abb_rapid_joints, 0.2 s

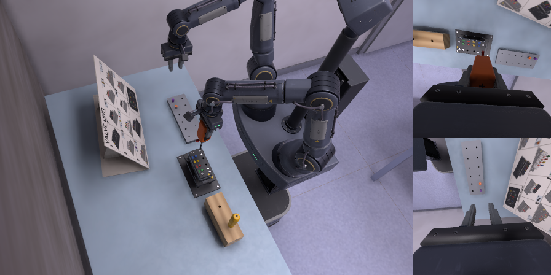R joints 22 4 14 101 -22 73 -91, 383 -337 294, 0 0 -100, 100 -1 0, 29. L joints -63 35 -30 92 1 69 38, 387 -40 283, 1 -1 -100, 4 -100 1, 42. Torso joints 596. Base. Camera 773 490 1349, -30 -40 -86, -90 42 12
T_ROB_R: MoveAbsJ [22.1,4.3,13.9,101.2,-21.8,72.7,-91.2], vmax, fine, tool0;
T_ROB_R: g_MoveTo 29.3;
T_ROB_L: MoveAbsJ [-63.5,35.0,-30.2,91.7,0.7,68.5,38.1], vmax, fine, tool0;
T_ROB_L: g_MoveTo 41.9;
Set_torso [596.2];
Set_base [0.0,0.0,0.0];

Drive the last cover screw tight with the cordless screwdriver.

T_ROB_R: MoveAbsJ [22.1,4.4,13.9,101.1,-21.8,72.7,-91.2], vmax, fine, tool0;
T_ROB_L: MoveAbsJ [-63.3,35.3,-30.1,92.1,0.8,68.2,37.9], vmax, fine, tool0;
T_ROB_L: g_MoveTo 32.2;
Set_base [-0.1,0.0,0.0];
